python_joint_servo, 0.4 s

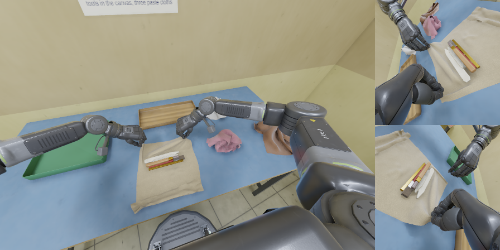R joints 75 45 -89 93 100 -47 -52, 478 -121 63, 14 0 -99, 3 100 0, 0, tips 15 38 125, 21 50 126, 4 49 126, -13 47 122, -27 49 109. L joints 85 41 -103 92 109 -40 -53, 483 104 68, 13 0 -99, -4 100 -1, 0, tips 14 -41 125, 21 -49 125, 4 -50 125, -13 -50 121, -28 -53 110. Torso joints 310. Base. Camera 84 -22 600, 64 -19 -74, -27 -96 1
right.servo_j([1.301, 0.780, -1.558, 1.629, 1.746, -0.828, -0.902])
right.gripper.move(0.000)
right.move_thumb(0.015, 0.038, 0.125)
right.move_index(0.021, 0.050, 0.126)
right.move_middle(0.004, 0.049, 0.126)
right.move_ring(-0.013, 0.047, 0.122)
right.move_little(-0.027, 0.049, 0.109)
left.servo_j([1.483, 0.723, -1.805, 1.611, 1.895, -0.693, -0.917])
left.gripper.move(0.000)
left.move_thumb(0.014, -0.041, 0.125)
left.move_index(0.021, -0.049, 0.125)
left.move_middle(0.004, -0.050, 0.125)
left.move_ring(-0.013, -0.050, 0.121)
left.move_little(-0.028, -0.053, 0.110)
torso.move(0.310)
base.move(0.000, 0.000, 0.000)

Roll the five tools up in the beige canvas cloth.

right.move_thumb(0.016, 0.052, 0.120)
right.move_index(0.020, 0.042, 0.123)
right.move_middle(0.005, 0.045, 0.124)
left.servo_j([1.458, 0.664, -1.780, 1.519, 1.945, -0.739, -0.950])
left.gripper.move(0.045)
left.move_thumb(0.016, -0.016, 0.125)
left.move_index(0.022, -0.082, 0.126)
left.move_middle(0.004, -0.078, 0.126)
left.move_ring(-0.013, -0.083, 0.122)
left.move_little(-0.028, -0.084, 0.109)
